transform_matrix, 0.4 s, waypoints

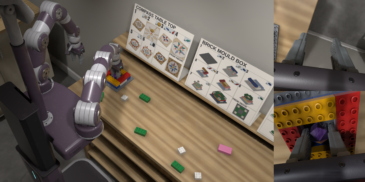R 527 127 41, 3 0 -100, -4 100 0, 35. L 394 322 131, 0 0 -100, -19 98 0, 48. Base. Camera -408 -893 1448, 49 44 -75, 68 -73 2
right matrix: -0.999 -0.036 0.035 0.527 -0.036 0.999 0.004 0.127 -0.035 0.002 -0.999 0.041; gripper: 0.035
left matrix: -0.981 -0.192 -0.004 0.394 -0.192 0.981 -0.004 0.322 0.005 -0.003 -1.000 0.131; gripper: 0.048
base: 0.000 0.000 0.000

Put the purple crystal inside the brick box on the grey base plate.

right matrix: -0.999 -0.032 0.033 0.527 -0.031 0.999 0.004 0.127 -0.033 0.003 -0.999 0.039; gripper: 0.032
left matrix: -0.981 -0.193 -0.003 0.394 -0.193 0.981 -0.006 0.322 0.004 -0.005 -1.000 0.132
